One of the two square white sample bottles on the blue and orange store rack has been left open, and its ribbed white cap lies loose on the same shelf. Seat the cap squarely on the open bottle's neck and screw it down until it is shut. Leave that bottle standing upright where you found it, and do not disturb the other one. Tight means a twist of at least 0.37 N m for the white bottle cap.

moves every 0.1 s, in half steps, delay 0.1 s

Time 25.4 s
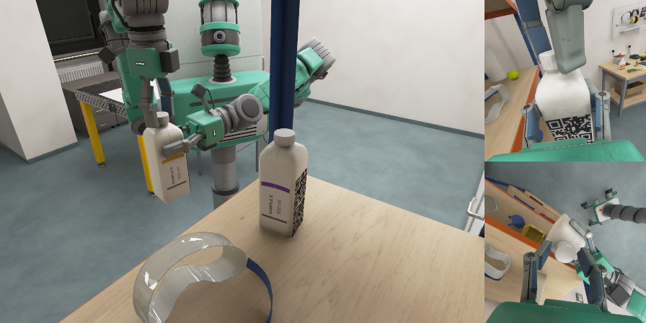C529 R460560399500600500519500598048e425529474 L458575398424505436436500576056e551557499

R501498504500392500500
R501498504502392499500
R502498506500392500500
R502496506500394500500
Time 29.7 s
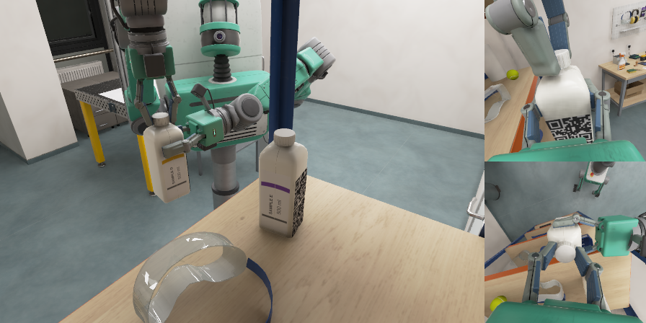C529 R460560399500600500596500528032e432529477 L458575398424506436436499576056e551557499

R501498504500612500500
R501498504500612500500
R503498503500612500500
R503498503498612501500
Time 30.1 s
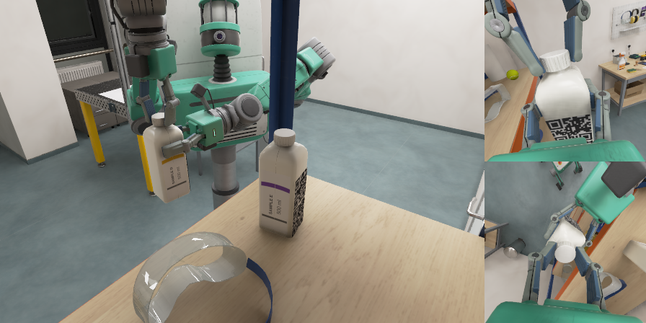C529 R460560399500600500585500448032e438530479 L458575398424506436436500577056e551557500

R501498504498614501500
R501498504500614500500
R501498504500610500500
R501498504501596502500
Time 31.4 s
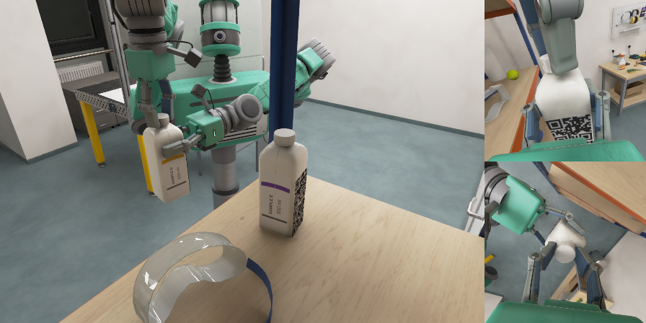C529 R460561399500600500461500408032e447533480 L458575398424506436436500577056e551557499

R501496504498542501500
R501496504498542501500
R502498506500540500500
R501498504500540500500
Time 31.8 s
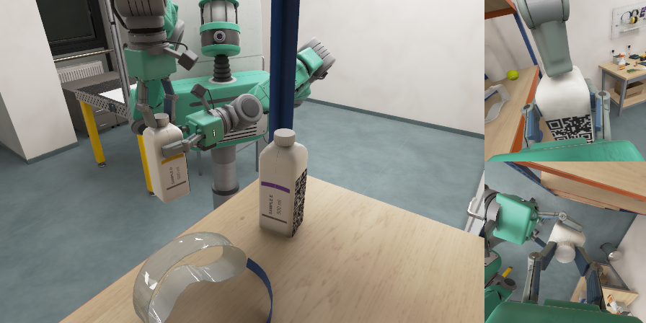C529 R460561399500600500437500422032e447533480 L458575398423505436436500577056e551557499

R501498504498536501500
R501498502498532501500
R501496504500526500500
R501496504500518500500
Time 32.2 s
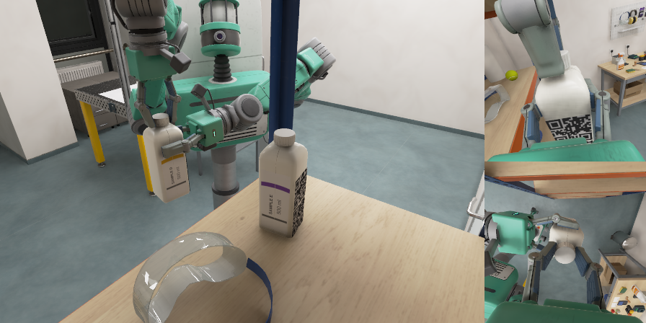C529 R460561399500600500420500440032e449533480 L458575398423506437436500577056e551557499

R501496504500510500500
hold
hold
R499496504498510501500
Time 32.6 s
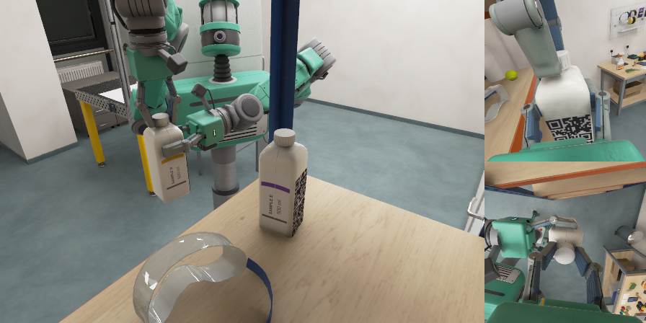C529 R460561399500600500416500446031e449534480 L458575398423506437437500577056e551557499

R499496504498516501500
R501496504500516500500
R501496504500512500500
hold
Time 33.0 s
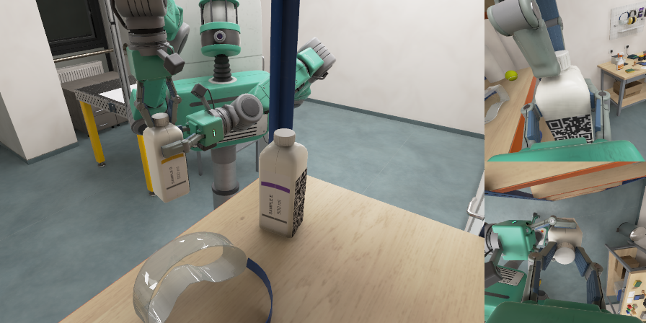C529 R460561399500600500412500452032e450534480 L458575398423506437437500577056e551557499

hold
R500496506500504500520
hold
hold
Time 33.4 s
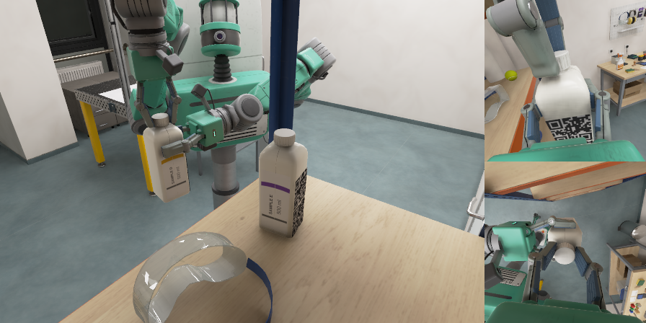C529 R460561399500600500411500453032e450534480 L458575398423506437437500577056e551557499

hold
R503494503
R503482503498494501500
R502468506498484501500
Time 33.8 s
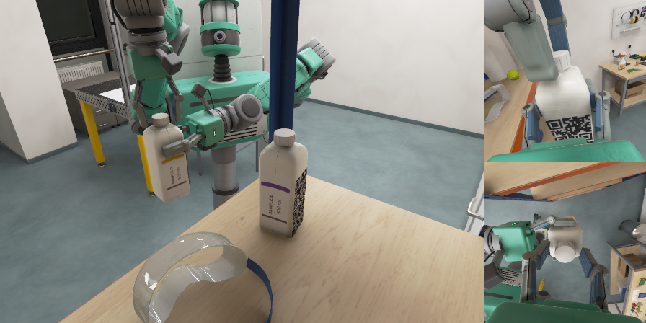C529 R460559399500600500412500453052e449534479 L458575397424505436435500576056e551557499

R500456508496476499500
R498452509493470498500
R496452516486470496500 L504496513
R494456523480472495500 L512494519
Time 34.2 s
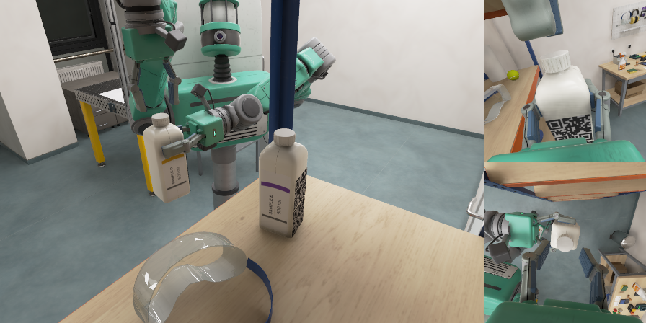C529 R460552399502600496421499438052e446533478 L458575398424505436436500576056e551557499

R493460533477472494500 L521490529
R491464540476472495500 L531488541500502500500
R489472541476472497500 L543488554
R490478538477474499500 L553490566500502500500
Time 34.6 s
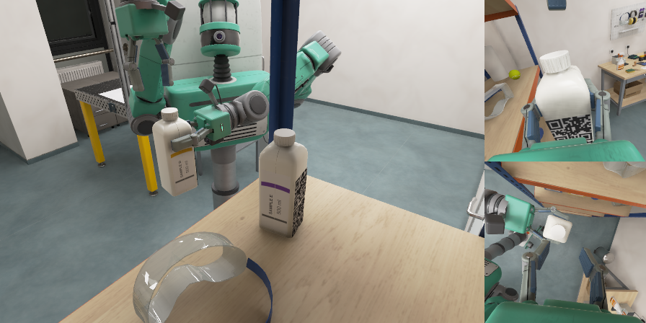C529 R457544405508598480435490424052e445526492 L463573403423505436436500577056e555553503

R493484531477478499500 L564496575500504500500
R493488525479482500500 L572500583
R495492518485486500500e505498532 L577502586
R500494513489490499500e520506517 L578504581
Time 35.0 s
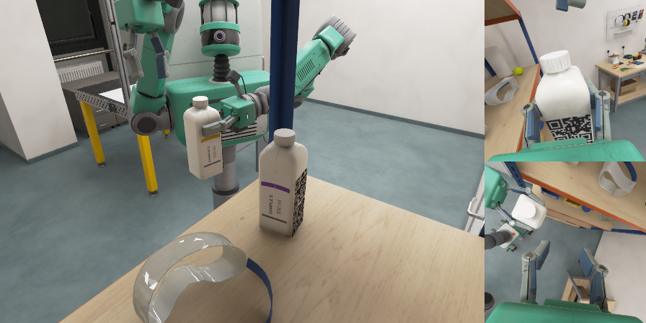C529 R455542411513593467448478418052e444522508 L478573419423505437437500577056e568543514

R500496506494494500500e518506505 L581506576
L585508571500500500500
L592506565500498500500
L595502555499496498500
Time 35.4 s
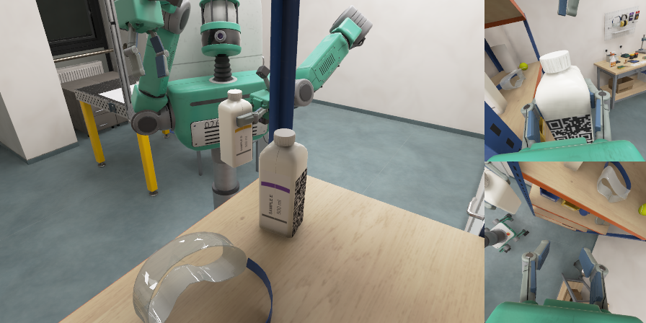C529 R455541412515592464451475417052e446523511 L496575434423505436436500577056e584539528

L602496541499494498500e579520564
L605490525500492500500
L607484504502490499500
L605478482502486499500
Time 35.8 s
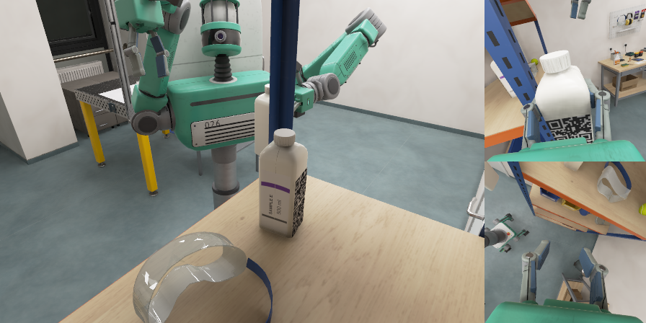C529 R456541412514592464451475417052e446523511 L518574441427505432432500574056e600542543

L596472459500484500500
L586468444500484500500e502502501
L575466428500484500500e481488485
L562464419499484498500e468482468
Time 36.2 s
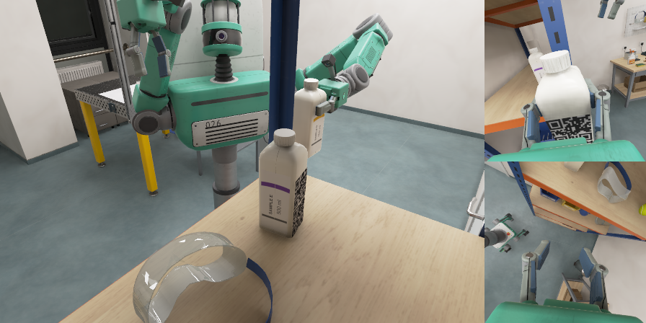C529 R456541412514592464451475417052e446523511 L539568431434505425425499566056e608546548

L551466410499484498500e459486454
L545468404500484500500e455492440
L539474399498486501500e452500429
L534480396498486501500
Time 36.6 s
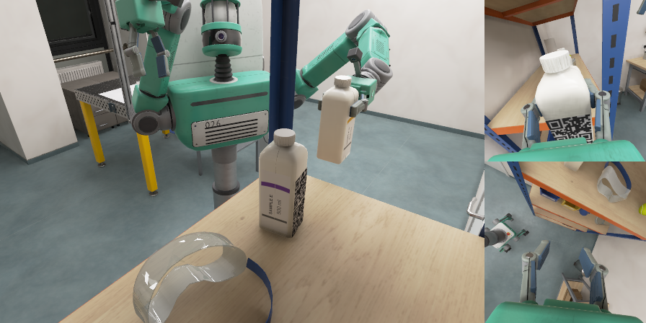C529 R456541412514592464451475417052e446523511 L552562409443506418418500557056e597543536

R497498503 L528486396498486501500
L523492395500488500500
L519500403500490500500
L513506417498494501500
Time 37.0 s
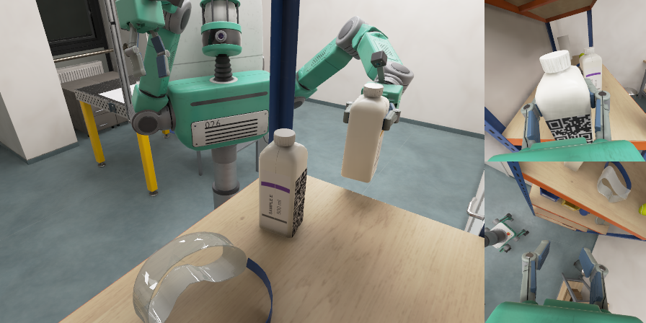C529 R456541412514592464451475417052e446523511 L558561387450506414414500550056e585548518

L510512435498496501500
L506516450498496501500
L502520470
L496522487
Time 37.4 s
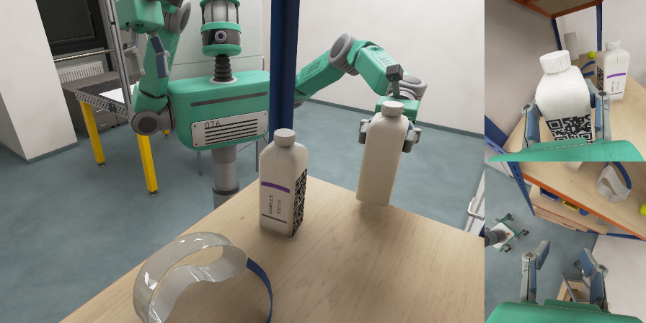C529 R456541412514592464451475417052e446523511 L561565375452506413413500548056e579556507

L495518497
L496512501
L497508503
L497506503
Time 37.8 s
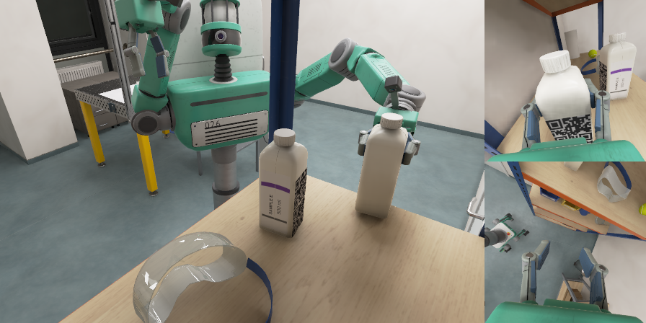C529 R456541412514592464451475417052e446523511 L560568373452505413412500548056e580558506

hold
hold
hold
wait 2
R497498503 L494496502
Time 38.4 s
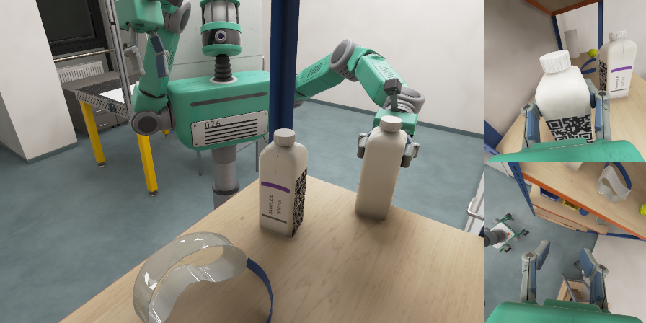C529 R456541412514592464451475417052e446523511 L560569373452505413412500548056e580559506

R494498502
hold
hold
hold
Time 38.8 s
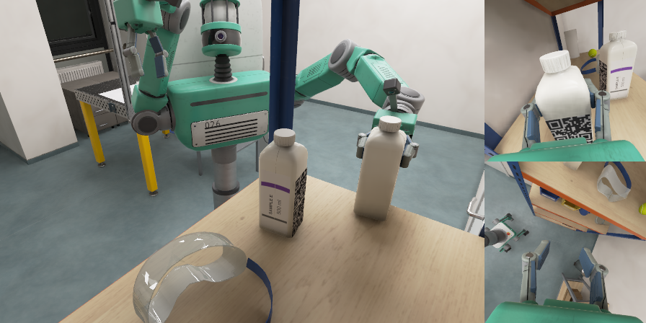C529 R455541412514592464451475417052e446523511 L559569373452505413412500548056e580559506

L499498504
L497502505500500500525
hold
hold
hold
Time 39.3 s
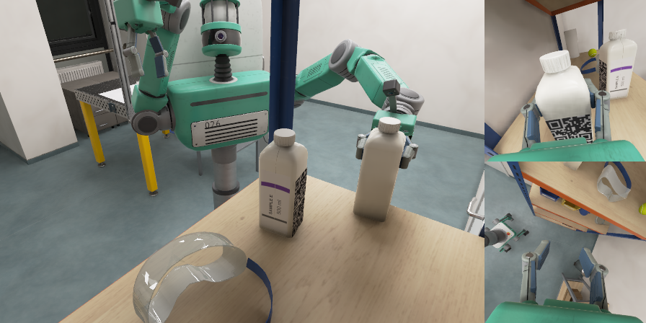C529 R455541412514592464451475417052e446523511 L559569373452505413412500548059e580559506

hold
hold
L500496506
L507494517
L516490533
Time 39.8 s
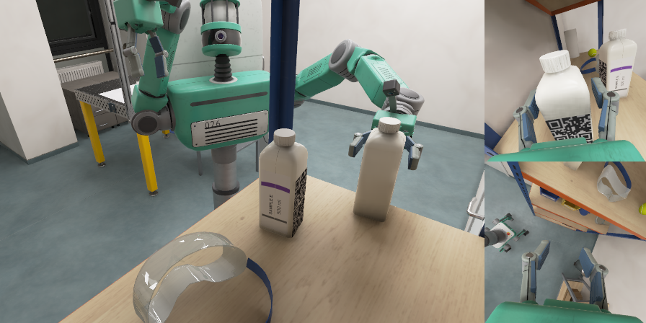C529 R455541412514592464451475417052e446523511 L559569373452505413412500548082e580559506

L526490555
L535490571
L543490581
L544490585e547472568
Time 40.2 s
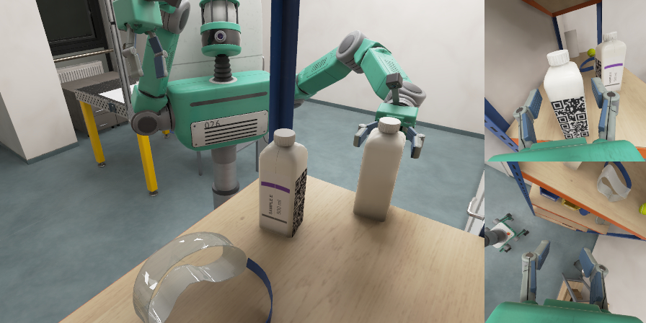C529 R455541412514592464451475417052e446523511 L565568383452505412412500548082e589553516

L538490574
R499498502 L530490560
L518492541
L510494526
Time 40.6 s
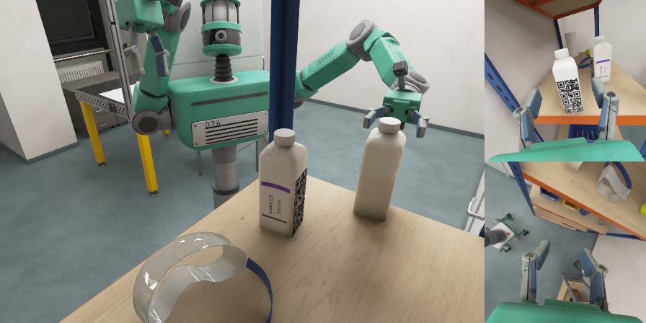C529 R455541412514592464451475417052e446523511 L573566398452505412412500548081e598548530

L501494512
L497496505
hold
hold
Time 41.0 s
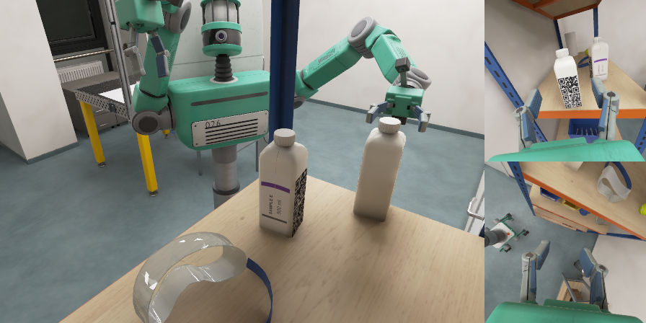C529 R456541412514592464451475417052e446523511 L575566402452505413412500548081e600547533

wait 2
L494496502
L494496500
hold
L496498501
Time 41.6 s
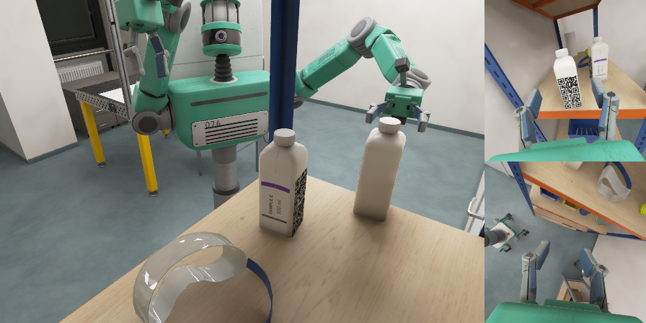C529 R455541412514592464451475417052e446523511 L575566402452505413412500548081e599547533

hold
hold
hold
hold
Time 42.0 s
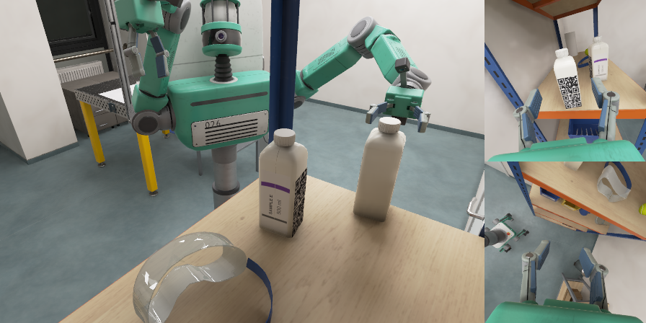C529 R456541412514592464451475417052e446523511 L575566401452505413412500548082e600547533

hold
hold
hold
hold
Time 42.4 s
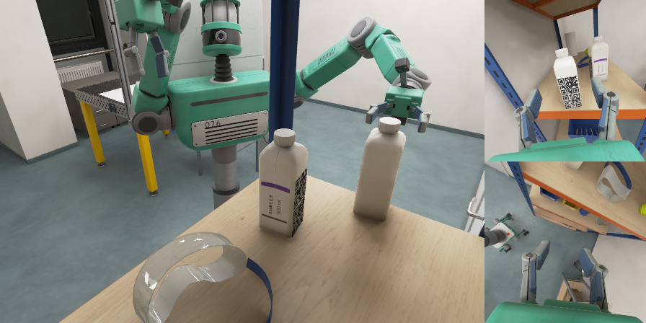C529 R455541412514592464451475417052e446523511 L575566401452505413412500548081e600547533

done
